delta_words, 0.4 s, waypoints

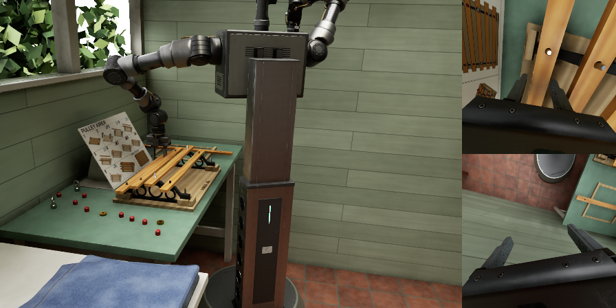R 331 79 2115, 0 100 0, -96 0 -27, 110. L -337 588 1785, 1 100 4, 98 0 -20, 46. Base. Camera 642, 1 30 96, 100 -3 0

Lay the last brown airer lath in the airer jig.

R right 1 L left 3 up 36 away 11 ccw 7 B500500500
